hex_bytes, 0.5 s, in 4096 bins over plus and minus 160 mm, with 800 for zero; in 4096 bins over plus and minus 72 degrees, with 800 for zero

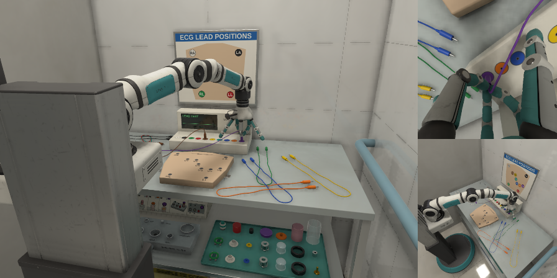R 149 486 1333, 0 100 0, 24 0 97, 2, tips 0 -8 133, 100 -32 140, 6 8 133, -5 6 134, -100 -32 140. Base. Camera 570, -1 35 94, 100 3 0

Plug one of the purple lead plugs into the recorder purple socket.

80A7F1870800800800FFF8008008007A381E8298008008008077FB7F385981D82B800800800
